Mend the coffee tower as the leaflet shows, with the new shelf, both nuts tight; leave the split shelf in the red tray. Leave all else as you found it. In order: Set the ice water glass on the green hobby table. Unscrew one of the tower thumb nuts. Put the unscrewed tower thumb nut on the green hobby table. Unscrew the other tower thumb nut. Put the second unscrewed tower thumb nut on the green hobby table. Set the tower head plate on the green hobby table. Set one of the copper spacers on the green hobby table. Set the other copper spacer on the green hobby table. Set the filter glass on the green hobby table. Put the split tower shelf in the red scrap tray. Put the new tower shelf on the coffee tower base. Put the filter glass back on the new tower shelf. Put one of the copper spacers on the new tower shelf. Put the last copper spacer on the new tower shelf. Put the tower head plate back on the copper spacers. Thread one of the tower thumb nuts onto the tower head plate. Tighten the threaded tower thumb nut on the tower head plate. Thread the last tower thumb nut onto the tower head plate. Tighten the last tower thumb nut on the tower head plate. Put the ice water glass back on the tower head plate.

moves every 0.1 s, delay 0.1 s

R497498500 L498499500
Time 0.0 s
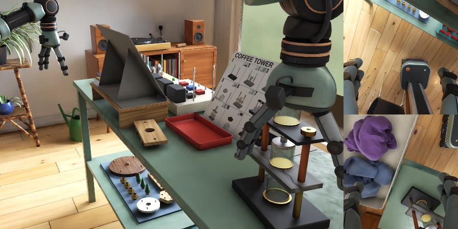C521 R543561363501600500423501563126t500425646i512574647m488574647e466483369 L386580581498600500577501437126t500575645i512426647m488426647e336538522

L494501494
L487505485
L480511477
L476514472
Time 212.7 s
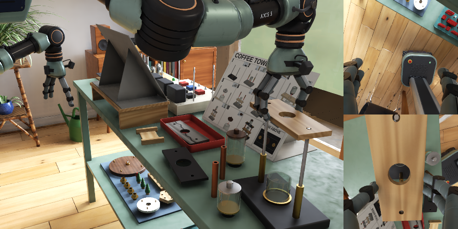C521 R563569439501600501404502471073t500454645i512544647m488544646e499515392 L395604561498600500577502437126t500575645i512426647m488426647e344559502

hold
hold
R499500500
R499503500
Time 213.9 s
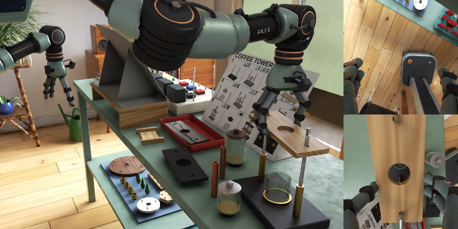C521 R563578439501600502404501471073t500454645i512544647m488544646e497519394 L395604561498600500577502437126t500575645i512426647m488426647e344559502

R499509499
R499510500
R499510500
R499510501
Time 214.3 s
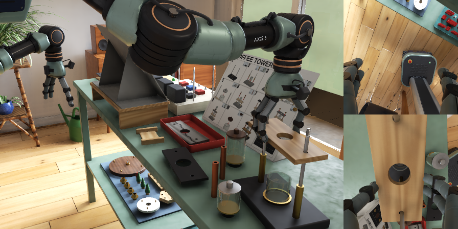C521 R563583439501600501404502471073t500454645i512544647m488544646e496521396 L395604561498600500577502437126t500575645i512426647m488426647e344559502

R499508501
R499505501
hold
R499499500
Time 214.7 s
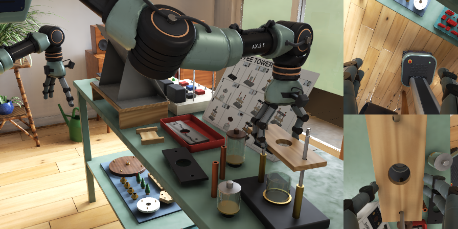C521 R563586439501600501404501471073t500454645i512544647m488544646e496523397 L395604561498600500577501436126t500575645i512426647m488426647e344559502

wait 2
R498500500
R498503499
R498507499
R498509500
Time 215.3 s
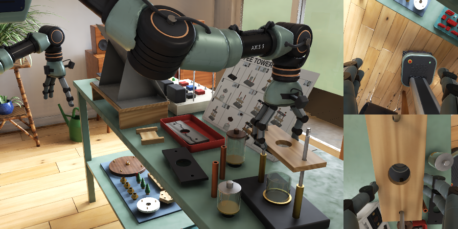C521 R563587439501600501404502471073t500454645i512544647m488544646e495524397 L395604561498600500577502437126t500575645i512426647m488426647e344559502

R498510500
R498510499
R498510499
R498510499
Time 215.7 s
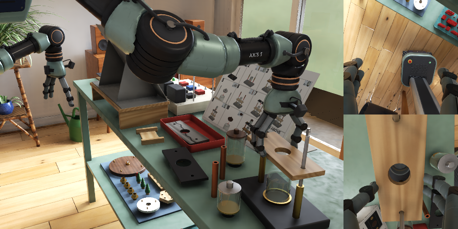C521 R562592439501600501404501471073t500454645i512544647m488544646e495526399 L395604561498600500577501437126t500575645i512426647m488426647e344559502

R499510499
R499510499
R499508499
R499505500
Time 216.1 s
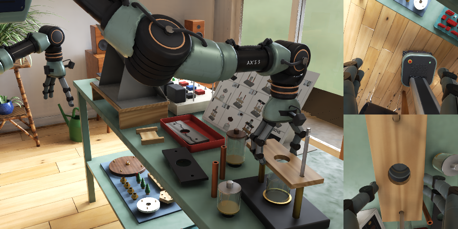C521 R563597439501600502404502471073t500454645i512544647m488544646e494528401 L395604561498600500577502437126t500575645i512426647m488426647e344559502

R499503500
R499503500
R499502500
R499502500
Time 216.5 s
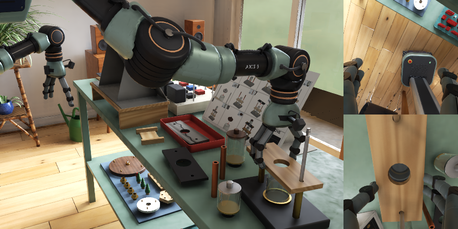C521 R563600439501600501404501471073t500454645i512544647m488544646e493529403 L395604561498600500577502437126t500575645i512426647m488426647e344559502

R499501500
R499501500
hold
hold
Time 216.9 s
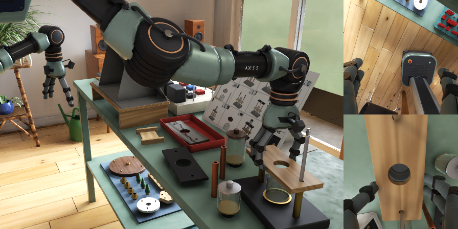C521 R563601439501600501404502471073t500454645i512544647m488544646e493529403 L395604561498600500577501436126t500575645i512426647m488426647e344559502

Rt500522497i500483498m500482498
Rt500499500i500500501m500500501
Rt500499500i500501500m500501500
Rt500497500i500502500m500502500
Rt500497500i500503500m500503500
Rt500493500i500507500m500507500
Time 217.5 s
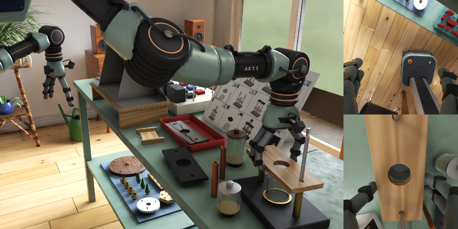C521 R563601439501600501404502471078t500451645i512547647m488546647e493529404 L395604561498600500577501437126t500575645i512426647m488426647e344559502

Rt500490500i500512500m500512500
Ri500509500m500510500
Rm500505500
hold
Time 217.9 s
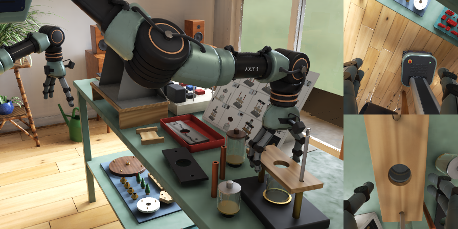C521 R563601439501600501404502471098t500442645i512557647m488557647e493529403 L395604561498600500577501437126t500575645i512426647m488426647e344559502

hold
hold
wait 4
R499497500 L499497500
R499490500e501492502 L499491500e501492500
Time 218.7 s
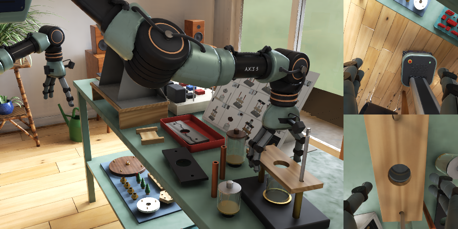C521 R563601439501600501404502471100t500441645i512558647m488558647e493529403 L395604561498600500577501437126t500575645i512426647m488426647e344559502

R498482500e500483502 L499483500e501483500
R498474499e501477501 L498476500e501477500
R498471499e501476499 L498472499e501477501
R499473499e501477500 L498474499e501478501
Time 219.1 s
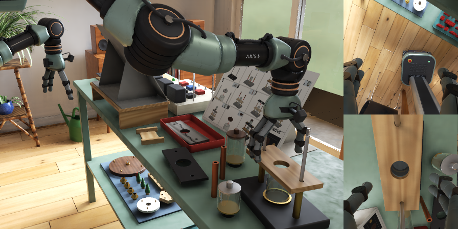C521 R563593439501600501404502471100t500441645i512558647m488558647e493523403 L395596561498600500577502436126t500575645i512426647m488426647e344553502

R499476500e501478502 L499477500e501478501
R498478500e500479502 L499479500e501479501
R498479500e500480503 L499480500e501479500
R498486500e500484505 L499487500e500482500
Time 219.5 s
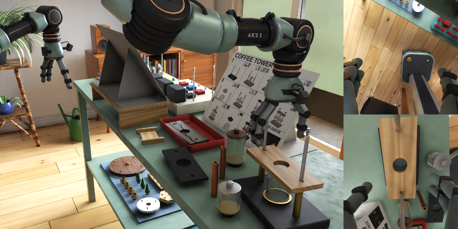C521 R563583439501600501404502471100t500441645i512558647m488558647e494514403 L395586561498600500577502437126t500575645i512426647m488426647e344544502

hold
L498500500
R499499500
hold
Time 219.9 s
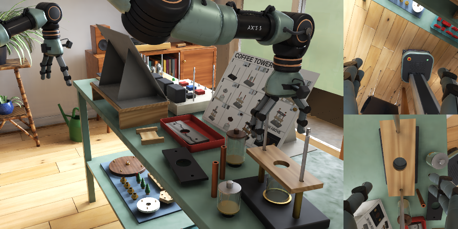C521 R563581439501600501404502471100t500441645i512558647m488558647e493510404 L395585561498600500577501436126t500575645i512426647m488426647e344539502

hold
R490499497500503500500t500502501i500498500m500498500
R481500493500508500500t500507501i500497500m500496500
R471501488500514500500i500496500m500495500
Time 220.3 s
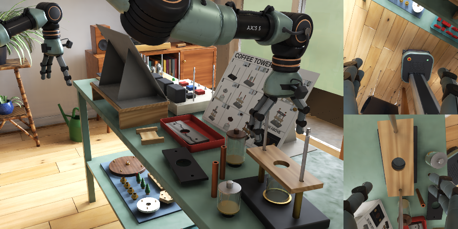C521 R561582438501600501403501474098t500442645i512557647m488557647e493510402 L395585561498600500577501436126t500575645i512426647m488426647e344539502

R464502485500517500500t500504500i500496500m500495500
R461510485500518500500i500496500m500495500
R462518487501518500500t500504500i500496500m500495500
R466524489501518501500t500501500i500496500m500495500
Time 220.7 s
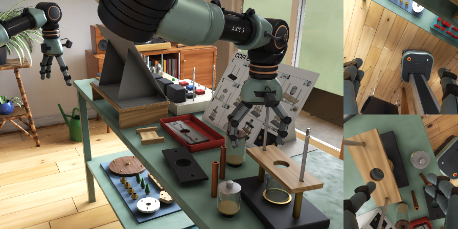C521 R547585433502600500400502499088t500447646i512552647m488551647e487506387 L395584561498600500577501437126t500575645i512426647m488426647e344539502

R471526490500517501500t500502500i500496500m500496500
R477528492500513500500t500502500i500496500
R483529494500508500500t500503500 L499499500
R488529495500505500500t500499500i500500499
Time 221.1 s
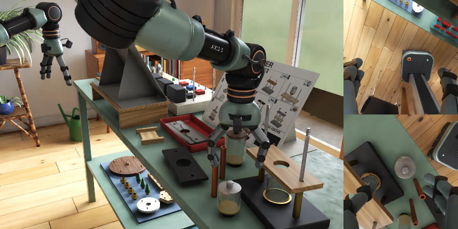C521 R536597429502600500402502520081t500450646i512548647m488547647e481507380 L395585561498600500577502437126t500575645i512426647m488426647e344539502

R492528497500504500500t500507500i500494500m500493500
R495527497t500502500i500499500m500499500
R498524497t500508500i500493500m500494500
R500517499t500499500i500502500m500503500
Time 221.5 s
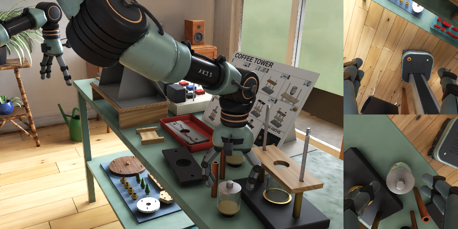C521 R534610427501600500403501525074t500454646i512545647m488544647e476515385 L395584561498600500577502436126t500575645i512426647m488426647e344539502

R500511500i500502500
R499507501
R499504500
R499502500
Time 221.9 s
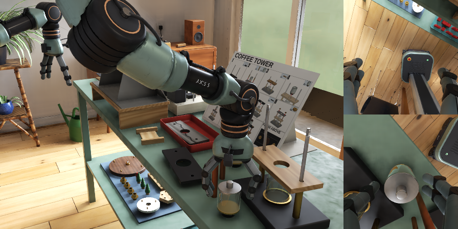C521 R534615427501600500403501525076t500453646i512546647m488546647e475519389 L395584561498600500577502436126t500575645i512426647m488426647e344539502

hold
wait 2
R498499500t500505500i500495500m500495500
hold
Ri500495500m500495500
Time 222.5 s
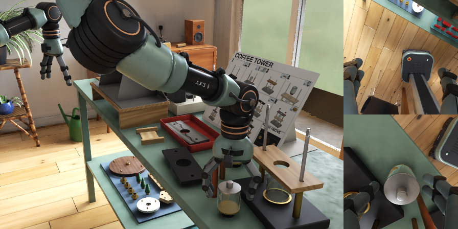C521 R534615427501600500403501525075t500454646i512545647m488545647e475519390 L395584561498600500577501437126t500575645i512426647m488426647e344539502

Rt500504500i500495500m500495500
Rt500504500i500495500m500495500
Rt500504500i500495500m500495500
Rt500505500i500495500m500495500
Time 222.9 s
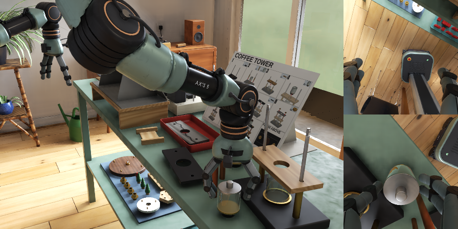C521 R534615427501600500403501525060t500461646i512538647m488538647e474519390 L395584561498600500577501437126t500575645i512426647m488426647e344539502

Rt500505500i500495500m500495500
Rt500505500i500495500m500495500
Rt500505500i500495500m500495500
Rt500506500i500495500m500495500
Rt500501500i500499500m500495500
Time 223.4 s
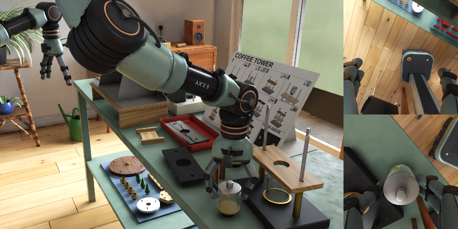C521 R534615427501600500403501525049t500466646i512532647m488532647e474519390 L395584561498600500577501437126t500575645i512426647m488426647e344539502

Rt500504498i500497499m500497499
Rt500511497i500492498m500493498
Rt500518495i500488497m500489497
Rt500518495i500487497m500488497
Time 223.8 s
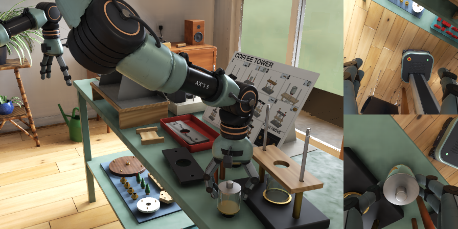C521 R534615427501600500403501525047t500467645i512531646m488530646e474519390 L395584561498600500577501437126t500575645i512426647m488426647e344539502

Ri500486497m500487497
hold
Rt500517496
R499493500
R499487500
R500480500
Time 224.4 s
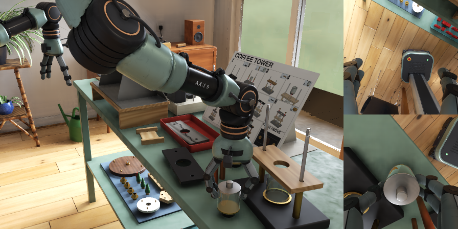C521 R534615427501600500403501525045t500468645i512531646m488530646e475519390 L395584561498600500577501437126t500575645i512426647m488426647e344539502

R501475501
R501472501
R501471500
R503469501
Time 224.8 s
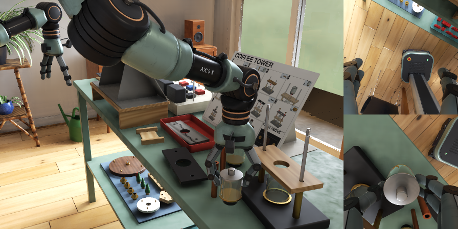C521 R535606428502600500403502525045t500469645i512531646m488530646e477514384 L395584561498600500577502437126t500575645i512426647m488426647e344539502

R507465504
R513467506
R519469506
R523472507
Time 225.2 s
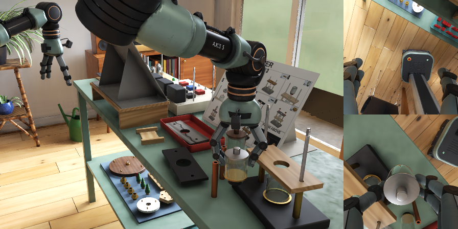C521 R538593429502600500403502525045t500469645i512531646m488530646e482505380 L395584561498600500577501437126t500575645i512426647m488426647e344539502

R525475507
R526481507
R526487505
R527493505
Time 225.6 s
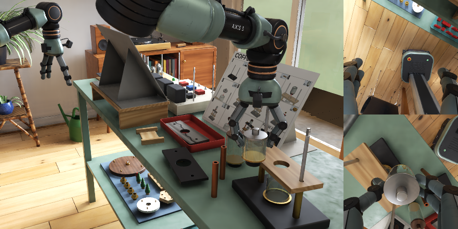C521 R549583432501600500403501525045t500469645i512531646m488530646e488504385 L395584561498600500577502437126t500575645i512426647m488426647e344539502

R527496504
R524499505
R521500504
R513501503
